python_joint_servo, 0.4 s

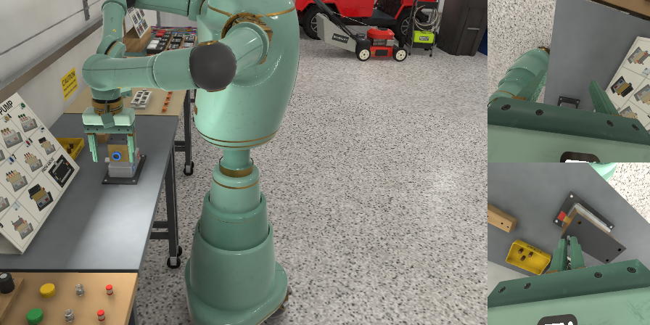R joints 103 15 -118 104 -107 74 -150, 395 -42 1026, 0 1 -100, -57 82 1, 8. L joints 105 66 -113 115 -118 92 -81, 398 328 1070, 0 0 -100, 98 -21 0, 77. Torso joints 442. Base. Camera 331 1276 1567, -24 -84 -49, -97 25 4
right.servo_j([1.796, 0.267, -2.060, 1.814, -1.864, 1.284, -2.618])
right.gripper.move(0.008)
left.servo_j([1.840, 1.158, -1.981, 2.010, -2.060, 1.601, -1.419])
left.gripper.move(0.077)
torso.move(0.442)
base.move(0.000, 0.000, 0.000)

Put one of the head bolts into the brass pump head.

right.servo_j([1.774, 0.260, -2.070, 1.802, -1.879, 1.270, -2.608])
right.gripper.move(0.000)
